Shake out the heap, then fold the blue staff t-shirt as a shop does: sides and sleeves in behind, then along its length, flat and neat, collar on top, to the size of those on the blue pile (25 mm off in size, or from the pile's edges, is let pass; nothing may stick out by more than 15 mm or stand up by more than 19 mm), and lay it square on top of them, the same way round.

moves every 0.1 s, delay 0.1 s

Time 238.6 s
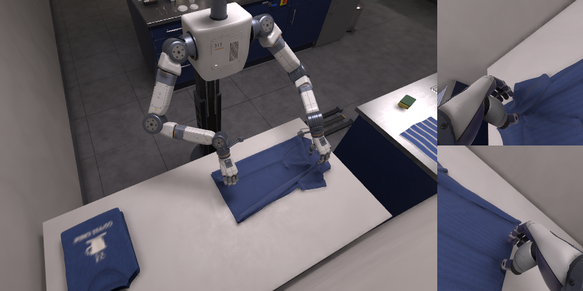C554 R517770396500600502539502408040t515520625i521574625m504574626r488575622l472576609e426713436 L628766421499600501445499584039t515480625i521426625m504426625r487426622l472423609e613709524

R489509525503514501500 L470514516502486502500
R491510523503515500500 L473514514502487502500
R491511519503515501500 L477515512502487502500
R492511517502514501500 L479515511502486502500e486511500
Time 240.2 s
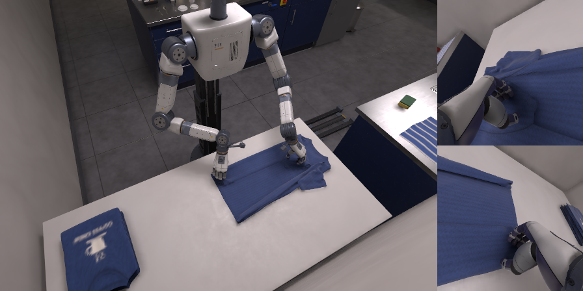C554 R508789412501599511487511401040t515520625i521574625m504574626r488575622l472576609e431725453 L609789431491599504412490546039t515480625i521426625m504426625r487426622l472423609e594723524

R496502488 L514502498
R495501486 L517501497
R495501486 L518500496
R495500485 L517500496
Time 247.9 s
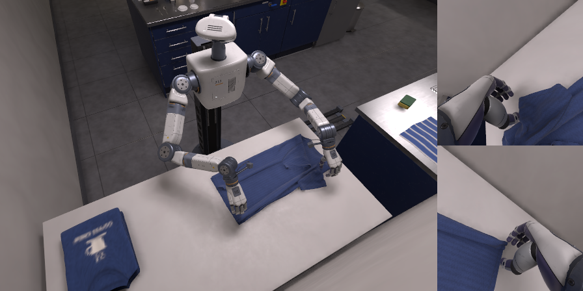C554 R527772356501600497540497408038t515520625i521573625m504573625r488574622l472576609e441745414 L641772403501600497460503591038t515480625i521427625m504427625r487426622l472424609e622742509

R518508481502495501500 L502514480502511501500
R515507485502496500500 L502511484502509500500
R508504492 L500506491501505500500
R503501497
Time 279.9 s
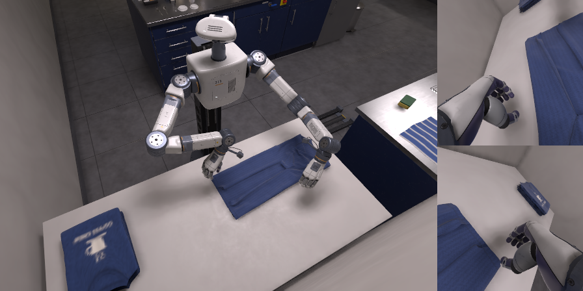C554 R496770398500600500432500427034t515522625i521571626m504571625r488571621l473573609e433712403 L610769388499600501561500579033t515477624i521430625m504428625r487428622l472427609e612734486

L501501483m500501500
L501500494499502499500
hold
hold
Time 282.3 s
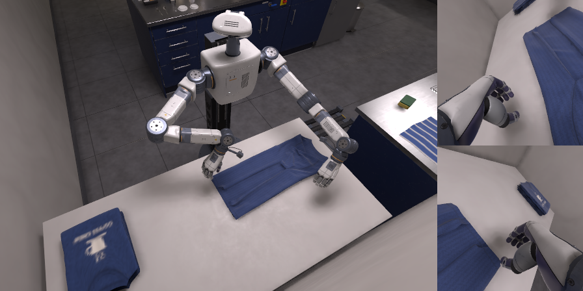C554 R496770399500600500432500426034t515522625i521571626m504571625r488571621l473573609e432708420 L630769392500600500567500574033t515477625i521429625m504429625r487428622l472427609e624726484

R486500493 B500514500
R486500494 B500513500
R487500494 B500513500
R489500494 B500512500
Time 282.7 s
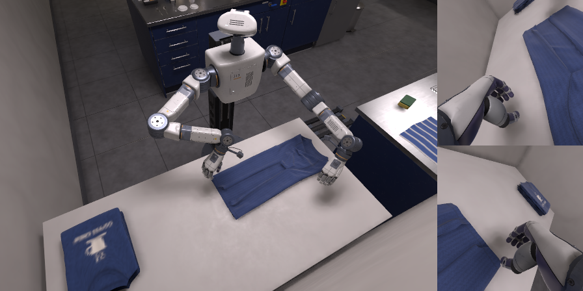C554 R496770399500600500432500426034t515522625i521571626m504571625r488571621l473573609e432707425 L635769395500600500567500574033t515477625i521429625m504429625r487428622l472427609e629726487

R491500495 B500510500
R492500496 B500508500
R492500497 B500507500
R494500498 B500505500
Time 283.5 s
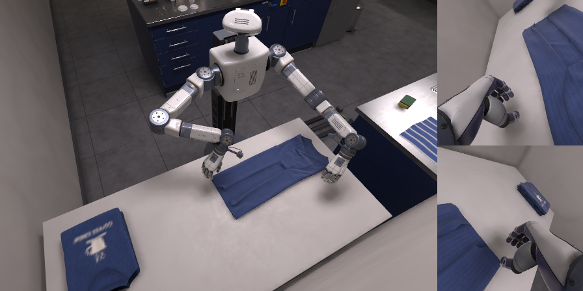C554 R496770399500600500432500426034t515522625i521571626m504571625r488571621l473573609e433706432 L640769397500600500567500574033t515477625i521429625m504429625r487428622l472427609e635726490

R503500500 B500501497
R505500499 B500501496
R506500499500499500500 B500500495
R507500498 B500500494
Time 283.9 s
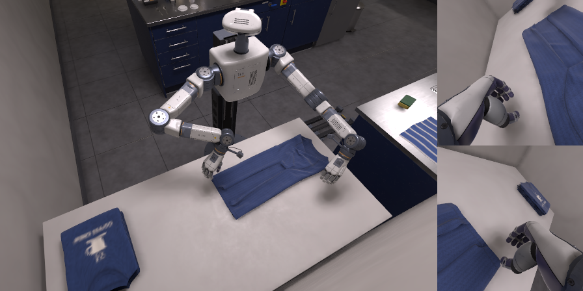C554 R496770399500600500432500426034t515522625i521571626m504571625r488571621l473573609e433707432 L639769396500600500568500573033t515477625i521429625m504429625r487428622l472427609e634726489

R507500498500498500500 B500500493
R509500498500498500500 B500500491
R511500498500498500500 B500500489
R512500498500498500500 B500500489
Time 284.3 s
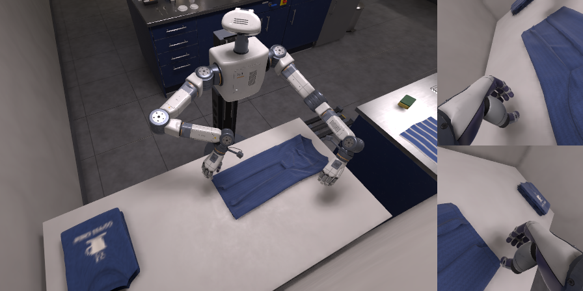C554 R496770399500600500432500426034t515522625i521571626m504571625r488571621l473573609e433707432 L635769393500600500570500572033t515477625i521429625m504429625r487428622l472427609e633726487

R513500497500497500500 B500500488
R514500497500497500500e512499492 B500500487
R515500497500497500500e511498492 B500500485
R516500497500496500500e514498491 B500500484
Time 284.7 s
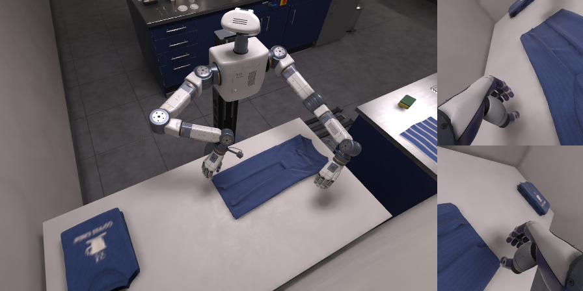C554 R496770399500600500432500427034t515522625i521571626m504571625r488571621l473573609e433707433 L629769389500600500573500569033t515477625i521429625m504429625r487428622l472427609e631726483

R517500496500496500500e514500491 B500500483
R519500496500496500500 B500500483
R520500496500496500500 B500500482
R521500496500496500500 B500500481
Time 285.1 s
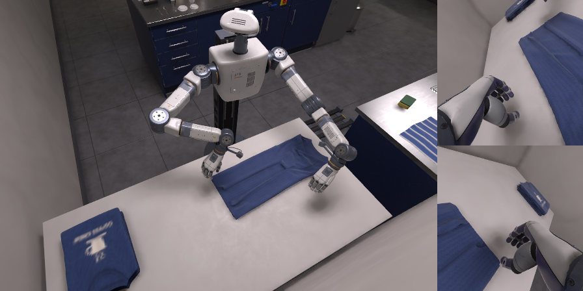C554 R496770399500600500432500426034t515522625i521571626m504571625r488571621l473573609e433707434 L621769384500600500576500565033t515477625i521429625m504429625r487428622l472427609e628726477

R521500495500496500500 B500500480
R522500495500496500500 B500500479
R523500495500496500500 B500500478
R523500496500495500500 B500500478
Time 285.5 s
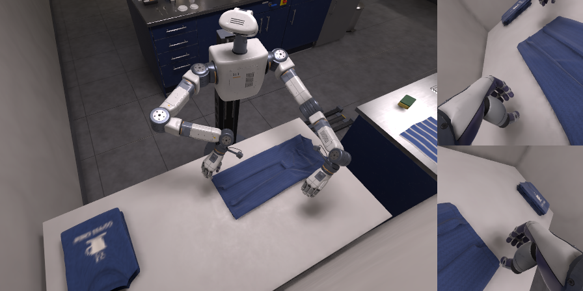C554 R496770399500600500432500427034t515522625i521571626m504571625r488571621l473573609e433708435 L611769378500600500580500560033t515477625i521429625m504429625r487428622l472427609e624726471

R524500496500495499500 B500500477
R524500495500495499500 B500500477
R525500494500495500500e520499489 B500500477
R525500494499495500500e520498489 B500500476
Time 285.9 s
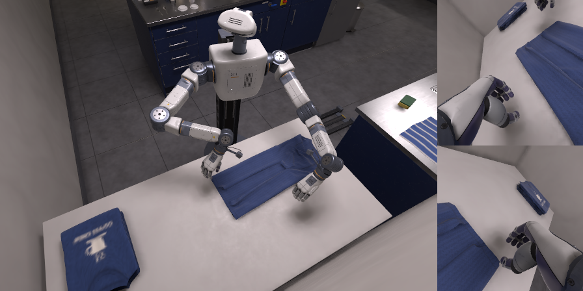C554 R495770399500600500432500427034t515522625i521571626m504571625r488571621l473573609e433709438 L599769373500600500584500554033t515477625i521429625m504429625r487428622l472427609e619726464

R526500495499495500500 B500500475
R525500495500495500500 B500500476
R526500495500494500500 B500500476
R526500495500495500500 B500500476
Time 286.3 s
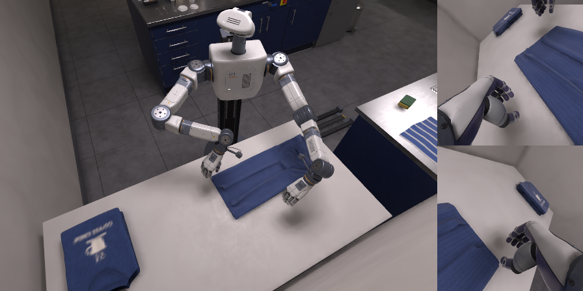C554 R495770399500600500432500427034t515522625i521571626m504571625r488571621l473573609e433709440 L587769368500600500588500548033t515477625i521429625m504429625r487428622l472427609e613726458

R526500495500495500500 B500500475
R526500494500495500500 B500500475
R526500495500494500500e518497491 B500500476
R526500495500494500500 B500500476
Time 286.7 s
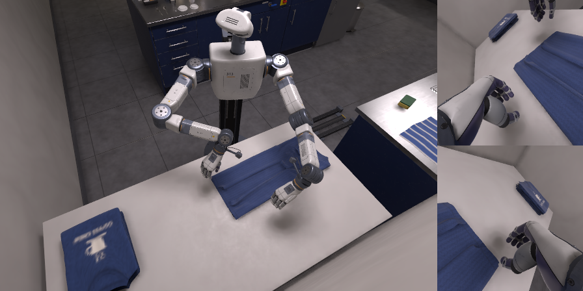C554 R495770399500600500431500427034t515522625i521571626m504571625r488571621l473573609e434710443 L573769363500600500591500541033t515477625i521429625m504429625r487428622l472427609e606726451

R525500495500495500500 B500500476
R525500495500495500500 B500500476
R524500494500495500500 B500500477
R524500495500495500500 B500500477
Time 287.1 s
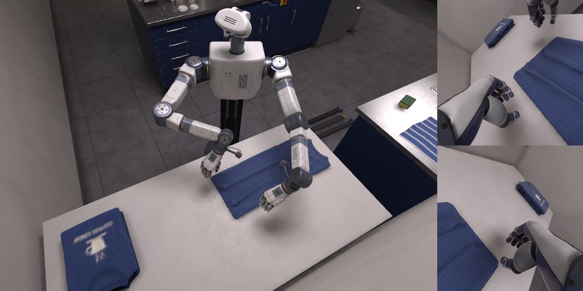C554 R494770399499600500432500427034t515522625i521571626m504571625r488571621l473573609e435710446 L560769360500600500594500534033t515477625i521429625m504429625r487428622l472427609e599726446

R524500495500496499500 B500500478
R523500495499496499500 B500500478
R522500495499495500500e516497493 B500500479
R522500496500495500500 B500500479
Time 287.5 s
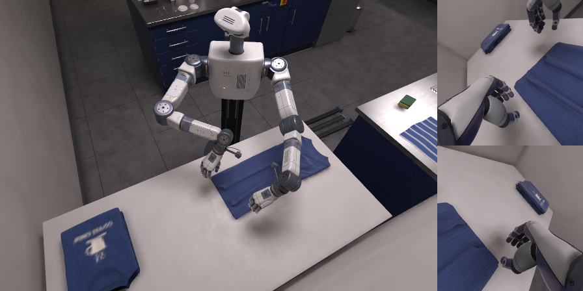C554 R494770399500600500431500427034t515522625i521571626m504571625r488571621l473573609e435711450 L547769358500600500596500528033t515477625i521429625m504429625r487428622l472427609e592726441

R521499496500496500500 B500500480
R520500496500496500500 B500500481
R519500495500496500500 B500500482
R518500496500496500500 B500500483
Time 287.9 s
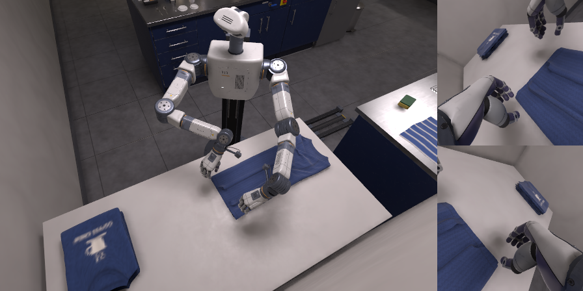C554 R494770399500600500431500427034t515522625i521571626m504571625r488571621l473573609e436710452 L536769357500600500598500522033t515477625i521429625m504429625r487428622l472427609e586726437

R517500496500497500500 B500500484
R516500497500497500500 B500500485
R515500497500497500500 B500500486
R513500497500497500500 B500500487
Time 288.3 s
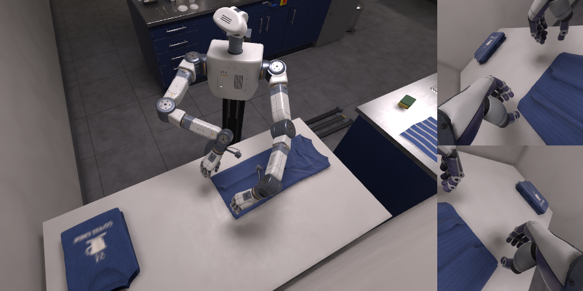C554 R494770399500600500431500427034t515522625i521571626m504571625r488571621l473573609e437711455 L527769357500600500599500517033t515477625i521429625m504429625r487428622l472427609e581726434

R512500497500498500500 B500500488
R511500497500498500500 B500500490
R510500498500498500500e507497497 B500500491
R509500498500498500500 B500500492
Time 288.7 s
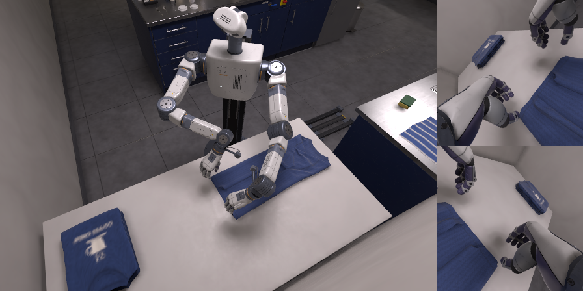C554 R494770399500600500431500428034t515522625i521571626m504571625r488571621l473573609e438711457 L522769357500600500599500514033t515477625i521429625m504429625r487428622l472427609e577726432

R508500498 B500500493
R506500499500499500500 B500500494
R504500499 B500500495
R503500499500499500500
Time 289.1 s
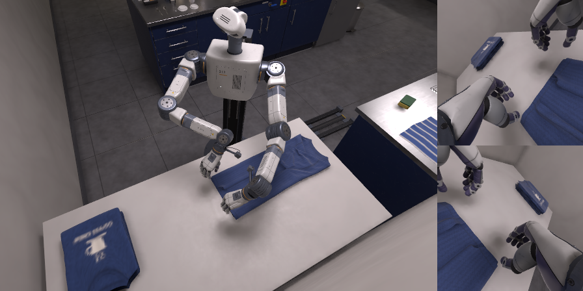C554 R494770399500600500431500428034t515522625i521571626m504571625r488571621l473573609e439710457 L517769357500600500599500512033t515477625i521429625m504429625r487428622l472427609e574726431

B500500499
R502500500
hold
hold
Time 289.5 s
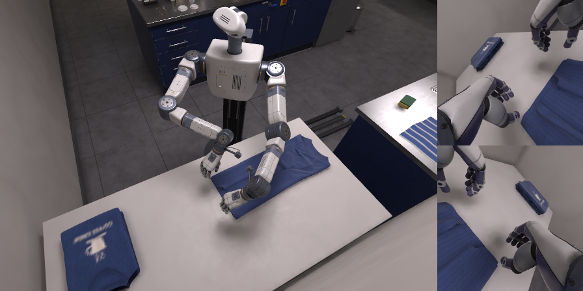C554 R494770399500600500431500428034t515522625i521571626m504571625r488571621l473573609e439710458 L517769357500600500599500511033t515477625i521429625m504429625r487428622l472427609e574726430

hold
R501505500 L501505500
R503510499 L502511501500499500500
R504515499 L503516501
R504517498 L504518500500499500500
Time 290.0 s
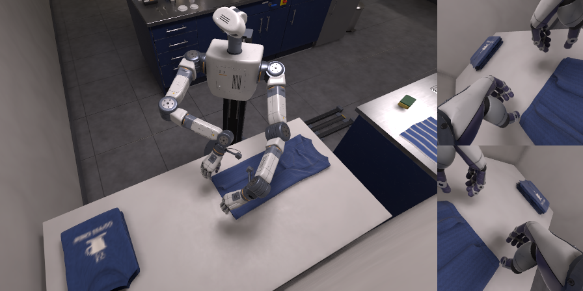C554 R494772399500600500431500428034t515522625i521571626m504571625r488571621l473573609e440712458 L517771357500600500599500512033t515477625i521429625m504429625r487428622l472427609e574727431

R504520498 L504520500500499500500
R504521499 L502522501500498500500
R502522500 L502523501
R501521500 L501522500500499500500
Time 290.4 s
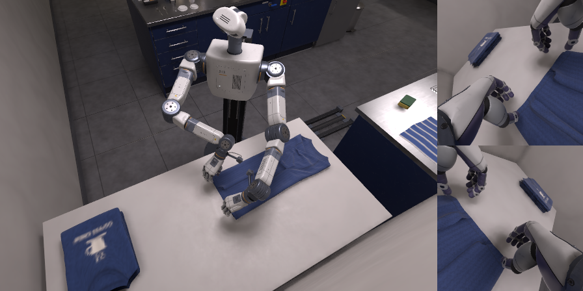C554 R496781399500600500431500428034t515522625i521571626m504571625r488571621l473573609e442716458 L518780358500600500599500514033t515477625i521429625m504429625r487428622l472427609e574730432

R500521500e503508501 L501521500
R500519499 L500520500
R500517500 L500517501
R501513500 L500514501
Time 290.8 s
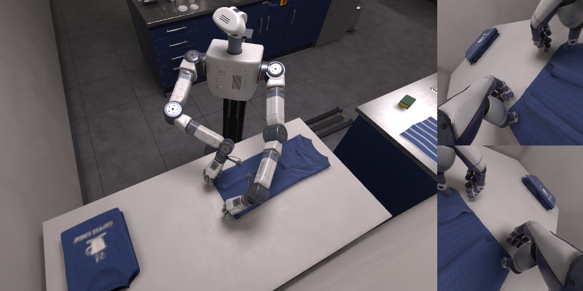C554 R496789398500600500431500428034t515522625i521571626m504571625r488571621l473573609e444720458 L519789358500600500599500514033t515477625i521429625m504429625r487428622l472427609e572733433

R500508500 L500508500
hold
hold
hold
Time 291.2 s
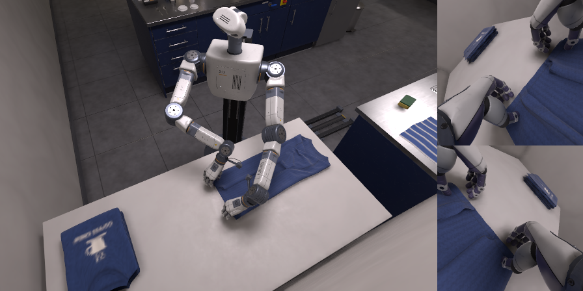C554 R496792398500600500431500428034t515523625i521571626m504571625r488571621l473573609e445722458 L519792358500600500599500514034t515477625i521429625m504429625r487428622l472427609e571733433

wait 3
R500501500 L500501500
R500502500 L500502500
R500503500 L500503500
R500503500 L500503500
R500503500 L500503500t500500499
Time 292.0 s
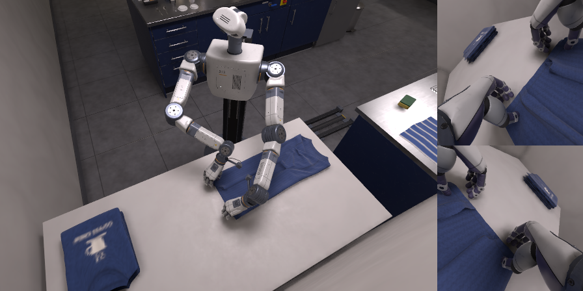C554 R496792398500600500431500428034t515523625i521571626m504571625r488571621l473573609e445722458 L519792358500600500599500514033t515477625i521429625m504429625r487428622l472427609e570733433

R500503500 L500503500
R500503500
Rt500501500i500498500r500496500l500497500 Lr500504500l500503500
Rt500505499i500496499m500499500r500494500l500494500 Lt501494499i500503499m500501499r500506500l500505500
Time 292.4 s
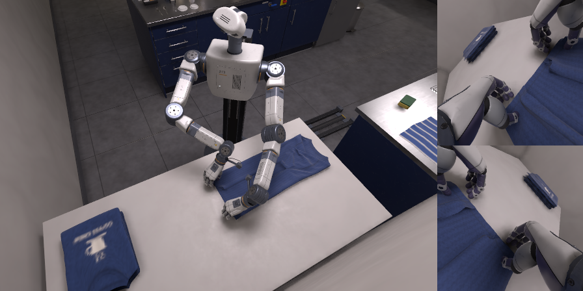C554 R496793399500600500431500428033t515523624i521571626m504571625r488571621l473573609e445723459 L519793358500600500599500514034t515477624i521429625m504429625r487429622l472427609e570733433

R499503500t500502500i500498499m500497500r500499500l500499500 Lt500498500i500503500m500502500r500501500l500501500
Rt501505499i500497499m500499500r500497500l500497500 Lt501492499i500504499m500502500r500502500l500503500
Rt501510498i500495499m500498499 Lt502483496i500509498m500504499r500502500
Rt501513497i500493499m500498499r500497500l500497500 L499503499t500499500i500501500m500500501r500504500l500504500
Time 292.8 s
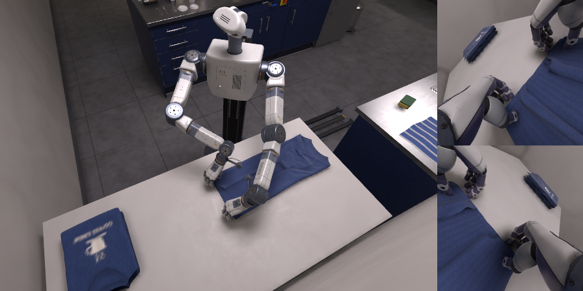C554 R497793399500600500431500427027t515526624i521567625m504570625r488567621l472569609e445723459 L519793358500600500599500514025t515472623i521433625m504431625r487433622l472431609e570733433

R499503499t501509498r500498500l500498500 Lt500498500i500502500m500502500r500503500l500503500
Rt500503500i500498500r500498500l500498500 Lt500498500i500502500m500502500r500503500l500503500
Rt500499501i500501501r500498500l500497500 Lt500499500i500502500
Rt500497502m500499501r500498500 L501503499t500501501r500502500l500502500
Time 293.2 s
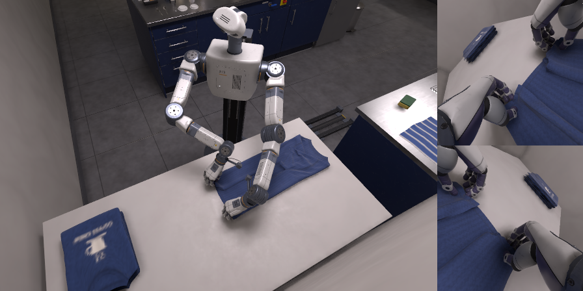C554 R496793399500600500431500427015t516535622i521562624m504568624r488564621l472566609e445723459 L518793358500600500599500514017t516467622i521436624m504433625r487437622l472435609e570733433

R499503499500500500500t499496501r500498500l500498500 Lt500502501r500502500l500502500
Rr500498500l500498500 L500503500t499504501
Rm500499500r500498500 Li500499500
Rt500496501r500501500l500501500 Lt499504501r500499500l500499500
Rt499494502i500501500r500502500l500503500 Lt500505502i500497501m500499501r500498500l501498500
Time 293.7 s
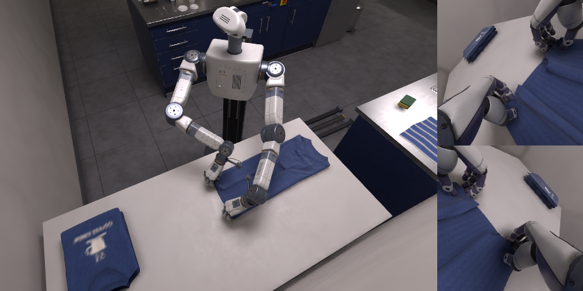C554 R496793399500600500431500427016t516534623i521563625m504567625r488561621l472563609e445723459 L518793358500600500599500514017t516467623i521437624m504434625r487439622l472437609e570733433

Rt500500501i500498500m500499500r500499500l500499500 Lt500497500i500502500m500501500r501500500l501500500
R500503500t500507499i500495499m500497499l500498500 Lt501488497i500507499m500503499r500501500
Rt501511497i499493498m500496499 Lt502483494i500511497m500506498r500502500l500502500
Rt501512496i499493498m500496499r500498500l500498500 Lt502483494i500510497m500506499
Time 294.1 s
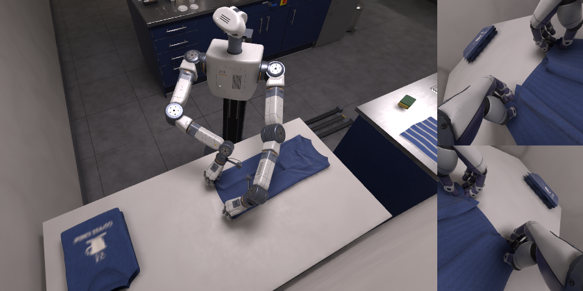C554 R497793399500600500431500427011t515536623i521560624m504564625r488560621l472562609e445723459 L519793358500600500599500514009t516462622i521440624m504436624r487439622l473437609e570733433

Rt501513495i500493498m500495499r500498500l500498500 L500503499t501487495i500508497m500505499r500502500l500502500
Rt501510496 Lt501490496r500502500l500502500
Rt501508498r500498500l500498500 Lt500493497i499506498r500502500l500502500
Rt500505499i499496499m500499500 Lt500496499i499505499m500501500r500502500l500502500
R499503499t500504499r500498500 L500503500t499499500i500504499l500502500
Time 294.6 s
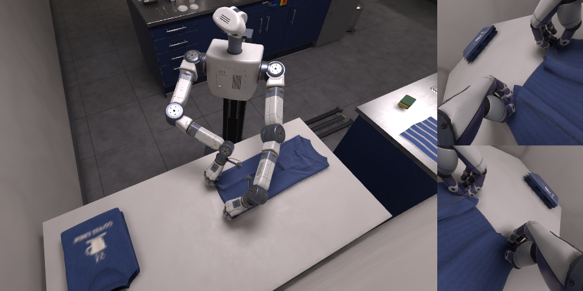C554 R497793399500600500431500427002t516542621i521558624m504561624r488558622l472560609e445723459 L519793358500600500599500514000t517456620i521442624m504441623r487442622l473440609e569733433

Rt500501500i500497500m500499500l500499500 Lt499501501i500503500m500500501r500502500
Rt500499501i500498500l500499500 Lt499503502i500501500
Rr500499500l500499500 Li500502500l500501500
R499504500t500505499i500495499m500498500l500499500 Lt500496499i500505499m500502500r500501500
Rt501510496i500493497m500497499r500499500l500499500 L501504499t500492497i500507498m500503499r500501500l500501500
R499504500t502519492i499488495m500494498r500498500l500499500 Lt501484493i499511496m500506498r500502500l500502500
Rt503523489i499485494m500492497l500499500 Lt502481491i499514495m501506498
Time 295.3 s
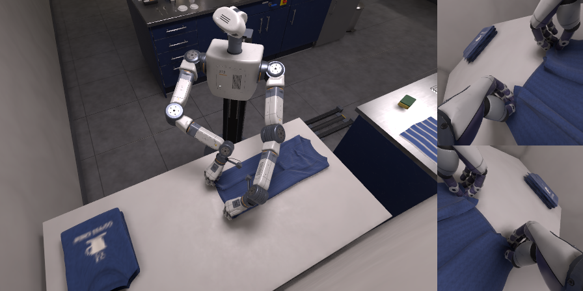C554 R497793399500600500431500427002t516541622i521557625m504560625r488556622l472558609e445723459 L518793358499600500599501514000t516456621i521443625m504442624r487444622l473442609e569733433

Rt503527486i499482493m501491497 Lt503475487i499517493m501507497
Rt504528485i499481492r500499500l500499500 L501503499t503475486i499518492m501507497r500501500l500501500
R499503499i499480492m501492497r500498500l500498500 Lt503475486i498519492r500502500l500501500
Rt504528484i499479491m500491496 Lt503475486m500508497l500502500
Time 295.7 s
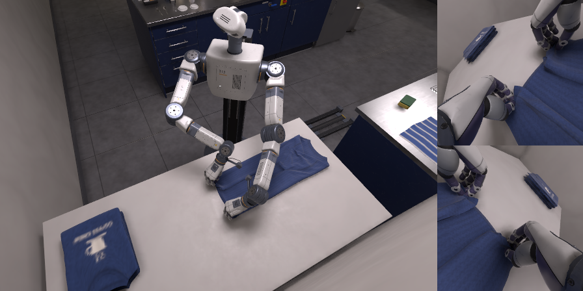C554 R497793399500600500431500427000t516543622i521558625m505558625r488555622l472557609e445723459 L519793358499600500599501514000t516453621i522443625m505444624r487446622l472444609e569733433

Rt503528484
Ri493481492m500489496r500498500l500499500 Li503521491r500501500
R499504499t503528485m500489495 Lt505475486m501508497r500501500l500501500
Rl500499500
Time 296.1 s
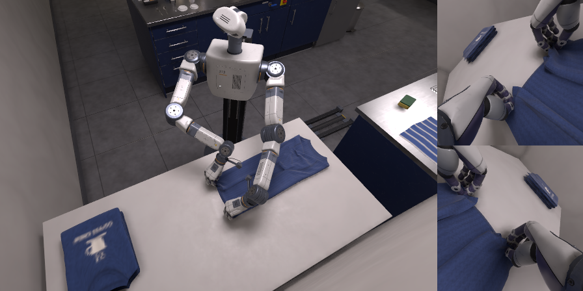C554 R496793399500600500431500427000t515544621i525556625m504558625r487553622l472555609e445723459 L519793358499600500599501514000t514453621i516443625m504445624r487447622l472446609e569733433

Rt506528485i498479490l500499500
Ri499478490m501490495r500499500l500499500 Lr500501500
R499504500
Rm501489495l500499500
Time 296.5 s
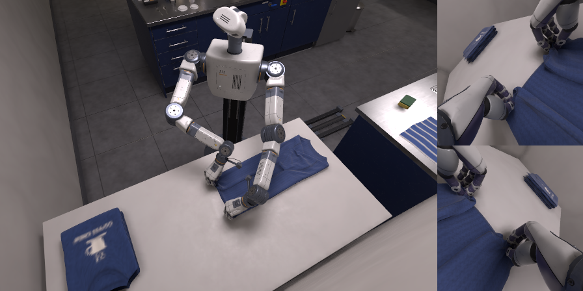C554 R496793399500600500431500427000t515546621i524557626m504558625r487552622l472554609e445723459 L519793358499600500599501514000t515452621i517443625m504445624r487448622l472447609e569733433

Lm501508496
hold
hold
Rt505527485i496478490m500489495r500499500
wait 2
R499501499500500500500i498477490 L500501499
hold
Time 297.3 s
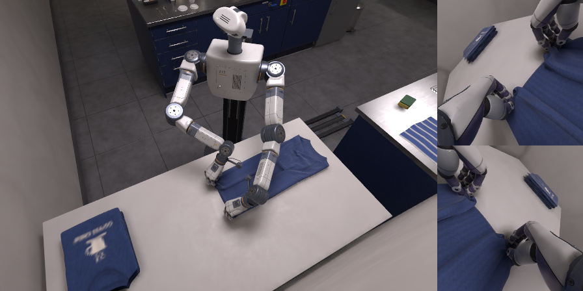C554 R497793399500600500431500427000t513547621i521558626m504557625r487550622l472553609e445723459 L519793358499600500599501514000t515452621i517443625m504445624r487448622l472447609e569733433

Rl500499500
Rm501489495
Rt507528484
hold
R499496500 L500496499
R499489502 L501489499
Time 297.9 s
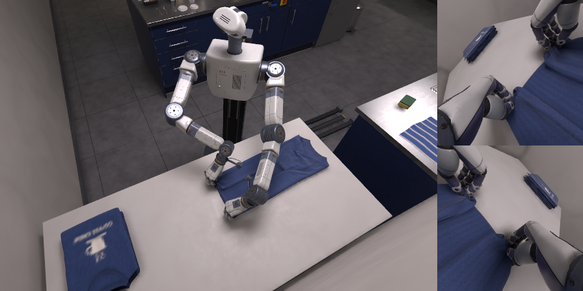C554 R497793398500600500431500427000t513546621i520558626m504557625r487550622l472552609e445723459 L519793358500600500599500514000t515452621i517443625m504445624r487449622l472447609e569733433

R500482503 L502483499
R501478503 L503478500t504476486
R502475503 L504474501
R503473504501500500500 L505472502i503522491
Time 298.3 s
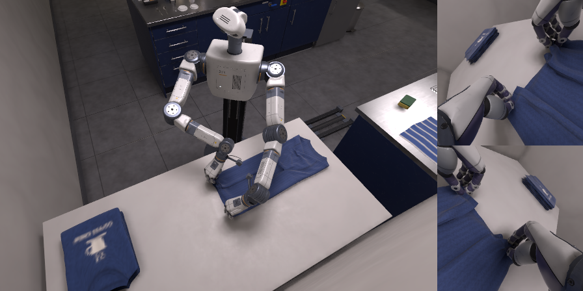C554 R496788399500600500431500427000t513547621i520558626m504557625r487550622l472552609e443720458 L519788357500600500599500514000t516451620i517442625m504445624r487449622l472447609e572733433

R506471504e499484497 L507471503
R508469504e502483496 L509469504m501509496l500501500
R510468505e503483496 L510468505r500501500
R511469507e504483496 L510468505
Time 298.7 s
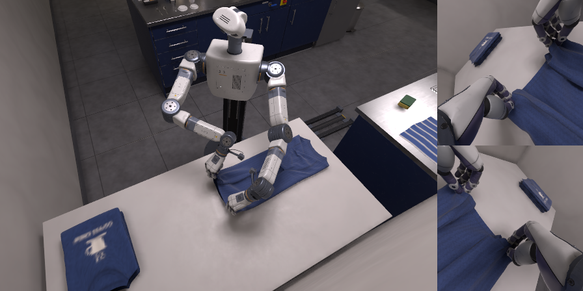C554 R499775401500600500431500427000t513547621i520558626m504557625r487550622l472552609e442715457 L522775359500600500599500515000t516451620i517442626m504445624r487449622l472447609e579732433

R512470508499500501500 L512469506500500501500t503475486
R513469508498500502500 L514469507500500502500
R515470509498500502500 L515471508500500503500
R515471509498500502500e510480496 L515472509500500503500t503476485i503523490
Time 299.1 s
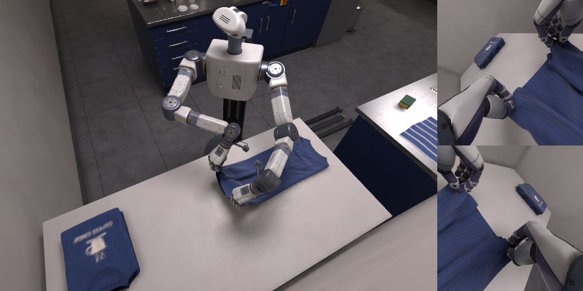C554 R503762404499600499431498427000t513547621i520558626m504557625r487550622l472552609e445708456 L527762361499600499599501514000t516450621i517442626m504445625r487450622l472448609e587731433

R515473509499500502500e513473495 L515473509500500503500
R515475509499500502500e513470497 L516475509
R515477510499500502500e513470498 L516477510500500502500
R514479510498500502500e514470499 L515479509501500503500t502477486
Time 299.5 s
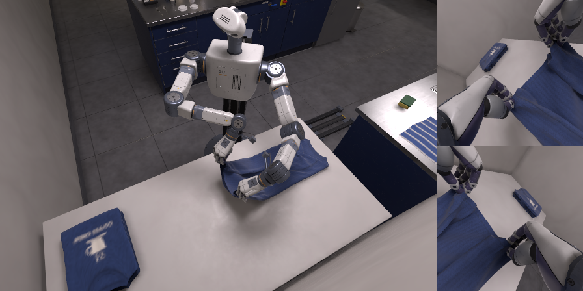C554 R509751408496600496431495427000t513547621i520558626m504557625r487550622l472552609e449699454 L533751365495600499599505515000t518449620i519442626m504449623r487450622l472448609e594730434

R513482508e512476500 L513483508
R512485507499500501500 L511485507500500502500
R507490505 L508490505
hold
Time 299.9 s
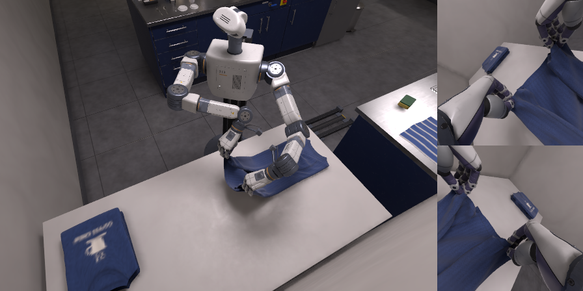C554 R514744411494600494432492428000t513547621i520558626m504557625r487550622l472552609e454689454 L538744368492600499599508515000t518449620i519442626m504449623r487450622l472448609e600729435

hold
hold
L500500500
hold
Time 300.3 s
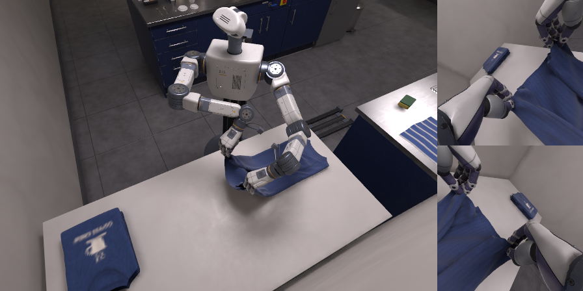C554 R515743412494600494432492427000t513547621i520558626m504557625r487550622l472552609e455689454 L539743369491600499599509515000t518449620i519442626m504449623r487450622l472448609e601729436

hold
hold
R500500500
R498502499 L498502499
R495505498e497497501 L495505497500500499500
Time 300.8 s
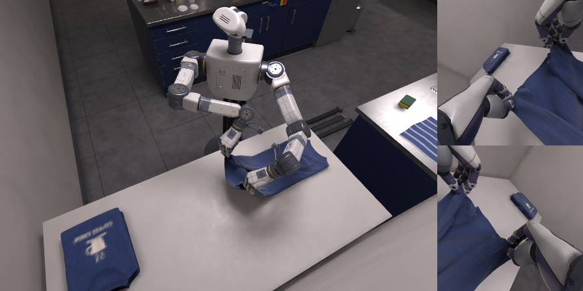C554 R515743412494600494432492427000t513547621i520558626m504557625r487550622l472552609e455689454 L539743369491600499599509515000t518449620i519442626m504449623r487450622l472448609e601729436

R491508496501500499500e494493502 L492508494
R489510495e493494502 L490510493501500498500
R488512494501500498500e490498502 L489512492
R488514494502500498500e490505501 L489514492500500498500
